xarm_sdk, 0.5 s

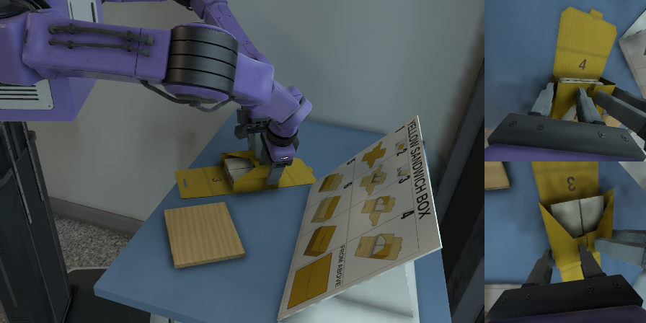R 518 -23 51, -6 33 -94, -18 92 34, 50. L 501 76 45, 7 -33 -94, 18 -93 34, 44. Base. Camera 349 -844 592, 10 84 -53, 99 -9 5
right.set_servo_cartesian([517.6, -22.8, 51.2, 160.2, 0.0, -169.2])
right.set_gripper_position(451)
left.set_servo_cartesian([500.5, 75.8, 45.0, 160.4, -0.3, 10.9])
left.set_gripper_position(396)
base.move(0.0, 0.0, 0.0)

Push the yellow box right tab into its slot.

right.set_servo_cartesian([516.5, -16.1, 48.7, 160.2, 0.0, -169.2])
left.set_servo_cartesian([500.5, 75.6, 44.9, 160.4, -0.3, 10.9])
left.set_gripper_position(395)
